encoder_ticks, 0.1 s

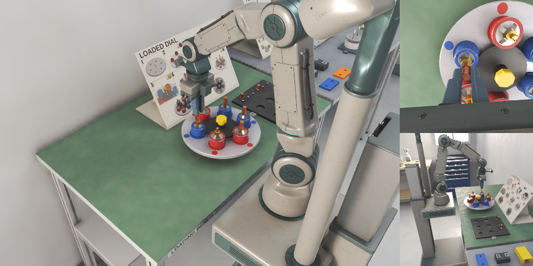R joints -20 7 -26 121 4 53 -8, 437 -32 155, -1 0 -100, 0 -100 0, 12. Torso joints 488. Base. Camera -211 710 885, 50 -58 -64, -76 -65 0
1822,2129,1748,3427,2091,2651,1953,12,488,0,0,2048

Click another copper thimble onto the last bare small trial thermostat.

1823,2134,1749,3432,2094,2641,1950,0,488,0,0,2048
